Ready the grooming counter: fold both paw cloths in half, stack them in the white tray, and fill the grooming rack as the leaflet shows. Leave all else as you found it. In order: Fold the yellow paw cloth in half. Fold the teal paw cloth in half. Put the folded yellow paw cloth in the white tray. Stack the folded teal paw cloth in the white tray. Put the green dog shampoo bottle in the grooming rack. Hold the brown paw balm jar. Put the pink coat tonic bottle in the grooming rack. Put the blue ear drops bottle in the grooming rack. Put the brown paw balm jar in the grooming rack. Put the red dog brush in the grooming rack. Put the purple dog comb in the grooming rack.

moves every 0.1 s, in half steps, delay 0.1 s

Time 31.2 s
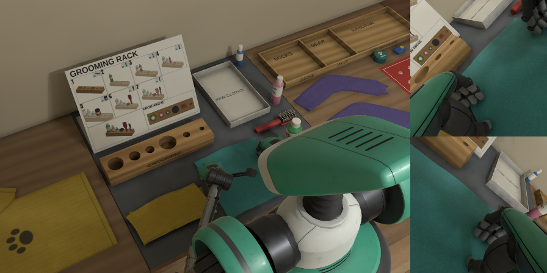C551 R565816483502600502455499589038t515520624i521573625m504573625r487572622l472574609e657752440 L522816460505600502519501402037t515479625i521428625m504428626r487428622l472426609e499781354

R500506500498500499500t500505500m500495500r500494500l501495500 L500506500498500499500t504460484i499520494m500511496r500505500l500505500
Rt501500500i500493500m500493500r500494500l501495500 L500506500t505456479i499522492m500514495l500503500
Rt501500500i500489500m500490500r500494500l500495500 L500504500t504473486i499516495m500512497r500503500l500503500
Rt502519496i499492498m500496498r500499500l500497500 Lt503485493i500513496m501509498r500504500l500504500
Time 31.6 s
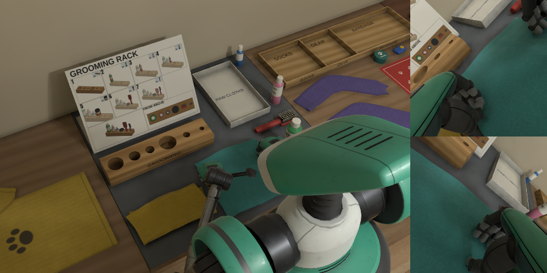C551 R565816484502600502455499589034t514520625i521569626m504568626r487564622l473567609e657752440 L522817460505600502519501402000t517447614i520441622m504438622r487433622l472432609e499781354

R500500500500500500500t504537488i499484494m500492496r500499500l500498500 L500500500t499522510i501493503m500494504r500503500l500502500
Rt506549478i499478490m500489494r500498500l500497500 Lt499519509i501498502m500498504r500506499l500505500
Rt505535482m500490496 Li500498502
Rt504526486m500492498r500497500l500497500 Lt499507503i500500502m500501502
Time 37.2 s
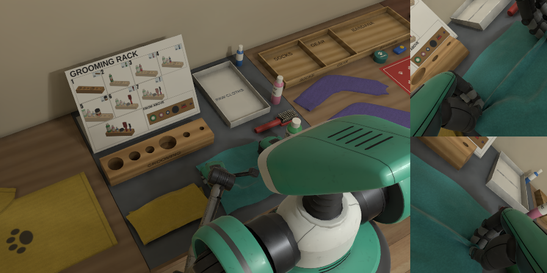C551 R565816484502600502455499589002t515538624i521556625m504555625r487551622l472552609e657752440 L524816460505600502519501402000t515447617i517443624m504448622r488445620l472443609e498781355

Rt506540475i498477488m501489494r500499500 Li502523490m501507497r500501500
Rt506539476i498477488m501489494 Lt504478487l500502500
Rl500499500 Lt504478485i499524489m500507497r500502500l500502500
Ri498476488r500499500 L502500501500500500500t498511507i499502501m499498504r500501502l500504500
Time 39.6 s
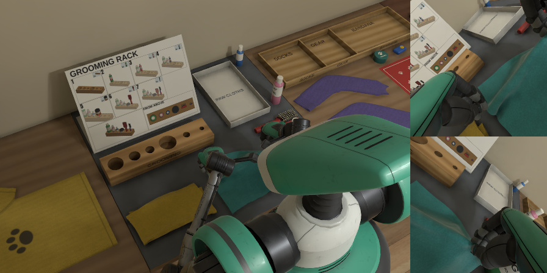C551 R564793482502600502455499589000t515542623i520555626m502553625r487548622l472549609e659744444 L521794458505600503520502402000t514444620i523451625m505460620r488449621l472447609e492777360

R505458487 L500456487498498499500
R507462481496498498500 L504460479496496498500t505482488
R510466481496496498500 L508466477496492498500
R510472481495494497500 L510472476496492498500t505481488
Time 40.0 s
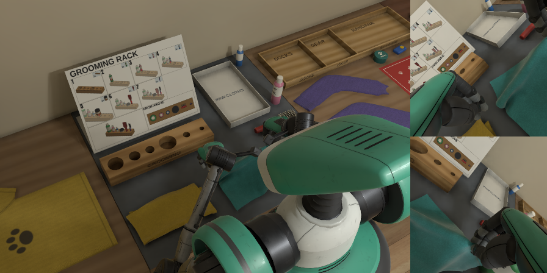C551 R565785479502600501454500589000t515542623i520555626m502553625r487548622l472549609e661740445 L522785455506600501522500402000t514443619i521451625m505460619r488449621l472447609e492777362

R510480481 L511476479496492498500t505480487i498517491
R509484482496496498500 L509482482496492498500e497496510
R508488484496496498500 L507488486496492500500e487492511
R506490489 L505492491t506479486i498518491m500499501
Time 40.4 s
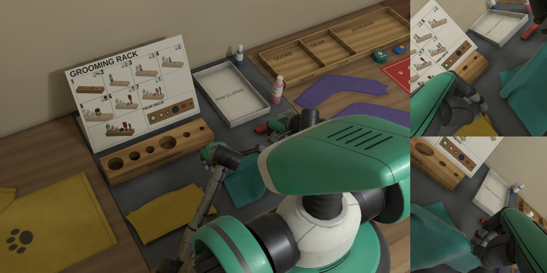C551 R567781475503600499451503587000t515542623i520555626m502553625r487548622l472549609e663736445 L524781451507600500528498404000t513443619i521451624m505460619r488449621l472447609e492776363

R503494495 L503494495498498499500t506478486e487490507
R502498496498500499500 L502496496
Lt506480487i498518491
Lt505482489i498517492m500498502
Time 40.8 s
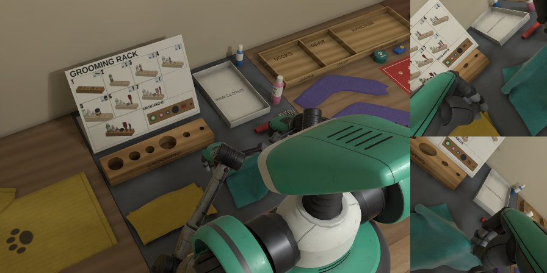C551 R568780474504600498451504587000t515542623i520555626m502553625r487548622l472549609e664735445 L524780450507600499529497404000t514443619i521451625m505460619r488449621l472447609e490775364

hold
Lt505483490i498516493
Lt505485491i498515493m500497502
Lt504487493i498514494
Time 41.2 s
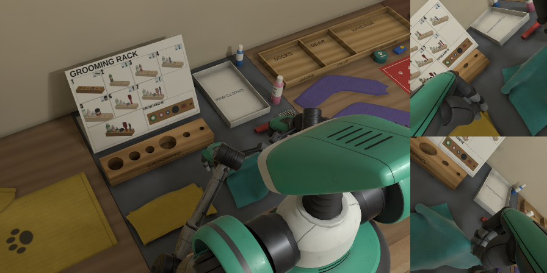C551 R568780474504600498451504587000t515542623i520555626m502553625r487548622l472549609e663735445 L524780450507600499529497404000t514443619i521450625m505460619r488449621l472447609e490775364

Lt504488494i498514494m500496503
Lt504486492i497514493m500497502
Lt503488493i496512494m500497502
Lt503490494i496511495
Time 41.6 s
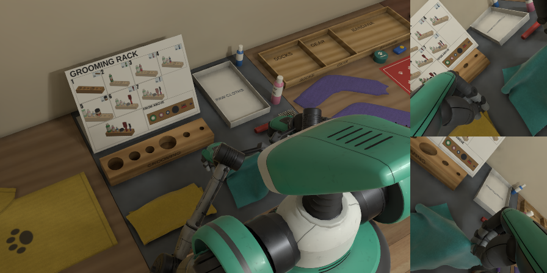C551 R568780474504600498451504587000t515542623i520555626m502553625r487548622l472549609e663735445 L524780450507600499529497404000t515443619i523452625m505459620r488449621l472447609e490775364

Lt504484490i496515493m500498501
Lt504481488i496516492m500499501
Lt504482489
Lt504482489
Lt505481488i497516492
hold
Lt505481488
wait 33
L498500504500502500500
L498502508500506500500t505484490i498515493
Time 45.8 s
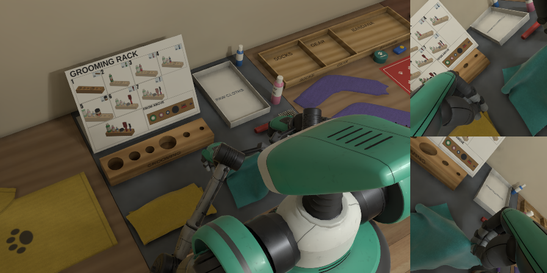C551 R568780474504600498451504587000t515542623i520555626m502553624r487548622l472549609e663735445 L524780450507600499529497404000t514443619i521452625m505460619r488449621l472447609e490775364

L496504516500512500500t505485491i498514493m500497502
L496506521502516501500t505484490i498515493
L496508525501520503500t504492495i498510495m500495503r500499500l500499500
L498512530501524503500t502506502i499502499m499490505r500498500l500498500
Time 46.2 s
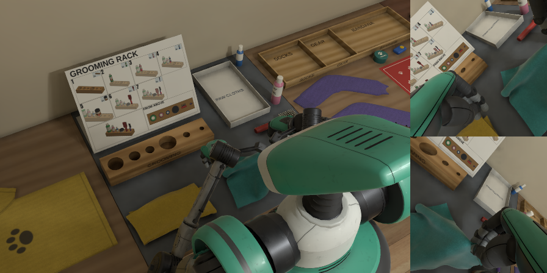C551 R568780474504600498451504587000t515542623i520555626m502553624r487548622l472549609e663735445 L524781454506600498518497402000t514443619i522452625m505460619r488449621l472447609e489774365

L498514535501526503500t501519505i499492501m499485506r500494500l500494500
L499518536504524502500t501517506i500495501m499487506r500497500l500497500
L500522538504524502500t501521506i499491501m499488505r500494500l500494500
L503526542504524502500t501518507i500494502m499486507r500499500l500499500
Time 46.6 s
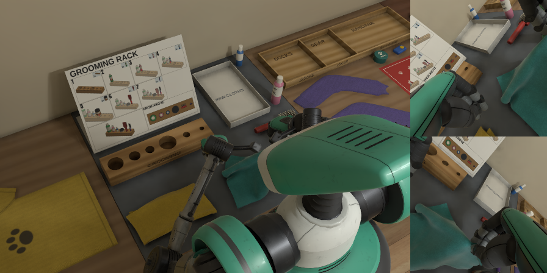C551 R568780474504600498451504587000t515542623i520555626m502553624r487548622l472549609e663735445 L523784460504600498503498400000t514444618i522451624m505459618r488445621l472443609e487772368

L506530544501526503500t501522506i500490501m499485506r500496500l500496500
L509534548503524504500t501519506i500493502m499486507r500500501l501500500
L510540550503524504500t501523507i500489502m499481508r500496500l500496500e489478530
L512544551504522502500t501523507m499481508l500497500
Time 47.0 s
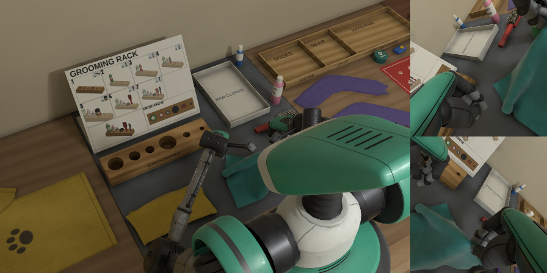C551 R568780474504600498451504587000t515542623i520555626m502553624r487548622l472549609e663736445 L525792471501600499483499401000t514444617i522450623m505459617r488442622l473439609e487769374

L513548549504520502500e501480532
L518550548504516502500t501521508i500492503m499486508r500501500l500501500
L521552547503514504500t501523508i500490503m499486508r500499500l501500500
L522554543501510503500l501500500
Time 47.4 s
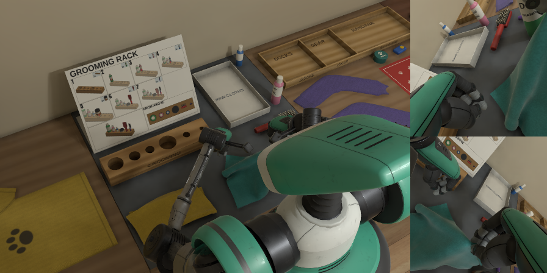C551 R568780474504600498451504587000t515542623i520555626m502553624r487548622l472549609e663735445 L527801480499600500472499404000t514444617i522450623m505458616r488440621l472438609e487766379

L521548538501508503500m499485508r500499500l500499500
L518542530504506502500t501522507i500491503m499483508r500501500l500501500
L515532519504504502500i500490503m499482509r500501500l499500500
L511522513502502501500t501523508
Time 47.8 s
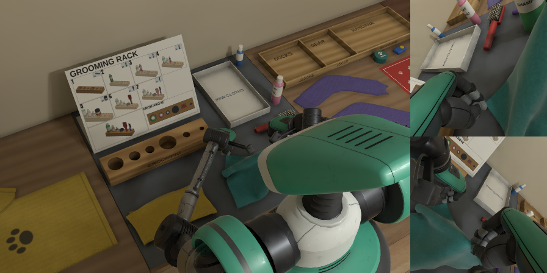C551 R568780474504600498451504587000t515542623i520555626m502553624r487548622l472549609e663736445 L531811488497600500467499406000t514444617i522450622m505458616r488439621l473438609e495764386

L505510507m499482509
hold
L500500500
hold
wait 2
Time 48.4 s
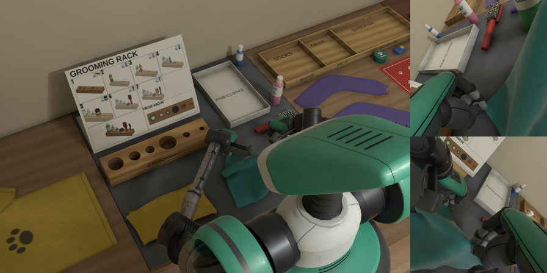C551 R568780474504600498451504587000t515542623i520555626m502553624r487548622l472549609e663736445 L531813489497600501466500406000t514444617i522450622m505458616r488439621l472437609e496764386

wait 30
L503498495t501525508i501488503m499480509r500497500l501498500
L505500487t501522507i500491503m499483508r500501500l501500500
L505502482t501527508i501485503m499477509r500495500l500495500
L505504482t501522508i500491504m499486508r500501500l500501500
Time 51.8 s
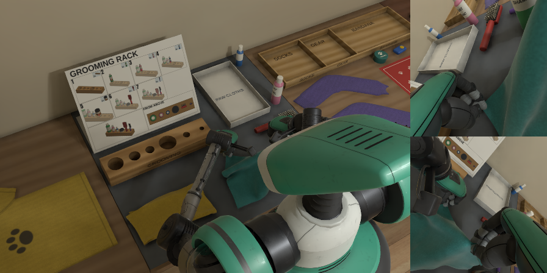C551 R568780474504600498451504587000t515542623i520555626m502553624r487548622l472549609e663736445 L532813487497600501466500406000t514444616i522449622m505457616r488438621l473436609e495765385

L505504487t501528508i501485503m499480509r500495500l500496500
L505506491t501524508i499490503m499486507r500502500l500502500
L502508496t501529508i500485503m499479509r500496500l500496500
L501508498
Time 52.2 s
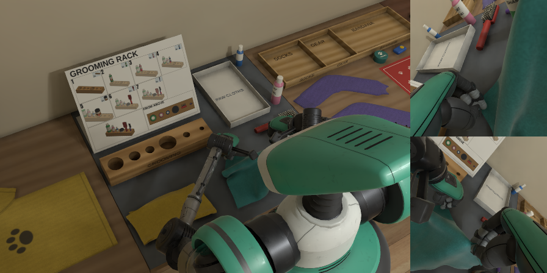C551 R568780474504600498451504587000t515542623i520555626m502553624r487548622l472549609e663735445 L533814485497600501466500406000t514444616i522449622m505457615r488436621l472434609e495766383

Lm499480509
hold
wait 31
L498488499t501524509i500490504m499484508r500504500l500504500
L498476499i500489504m499484510r500503500l500503500
